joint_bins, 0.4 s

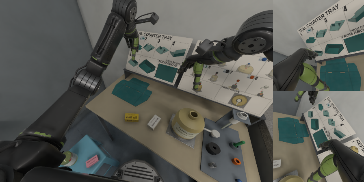R joints 121 54 -96 116 89 -72 45, 459 -169 1092, 0 0 -100, 94 34 0, 96, tips 15 -12 123, 21 106 124, 4 106 125, -13 107 122, -28 104 102. L joints 83 6 -33 74 29 -111 31, 606 89 1123, 0 0 -100, -100 0 0, 96, tips 15 12 123, 21 -106 124, 4 -106 125, -13 -107 122, -28 -104 102. Torso joints 370. Base. Head 8 45. Camera 104 10 1341, 70 10 -71, 14 -99 0

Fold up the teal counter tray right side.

128 128 128 128 128 128 128 255 128 128 128 128 128 128 128 128 128 128 128 128 128 128 128 128 128 128 128 128 128 128 199 128 128 128 124 128 128 129 174 103 129 174 109 132 166 126 128 128 128 128 128 128
